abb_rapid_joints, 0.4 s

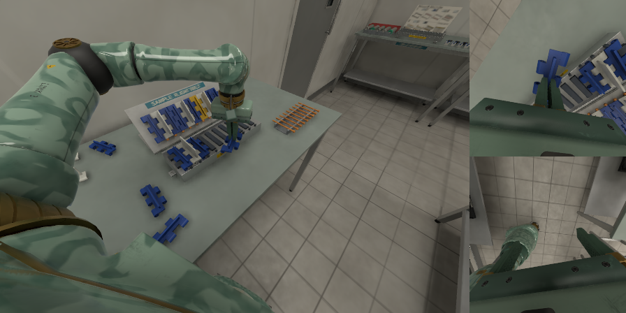R joints 124 85 -94 109 154 -140 80, 383 -458 1100, 1 0 -100, 0 -100 0, 110. L joints 109 44 -101 100 129 -102 100, 502 212 996, 1 -1 -100, -21 98 -1, 4. Torso joints 306. Base. Head 26 49. Camera 149 34 1339, 59 29 -75, 44 -90 0
T_ROB_R: MoveAbsJ [124.3,84.7,-94.5,109.0,153.6,-140.1,79.9], vmax, fine, tool0;
T_ROB_R: g_MoveTo 110.0;
T_ROB_L: MoveAbsJ [108.8,43.6,-100.6,100.5,128.5,-102.1,99.7], vmax, fine, tool0;
T_ROB_L: g_MoveTo 3.9;
Set_torso [306.3];
Set_base [0.0,0.0,0.0];
Set_head [25.9,48.6];

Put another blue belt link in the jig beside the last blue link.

T_ROB_R: MoveAbsJ [124.4,84.7,-94.5,109.0,153.6,-140.2,80.0], vmax, fine, tool0;
T_ROB_L: MoveAbsJ [114.1,52.6,-106.7,98.4,129.9,-101.1,123.2], vmax, fine, tool0;
T_ROB_L: g_MoveTo 0.0;
Set_base [0.1,0.2,0.0];
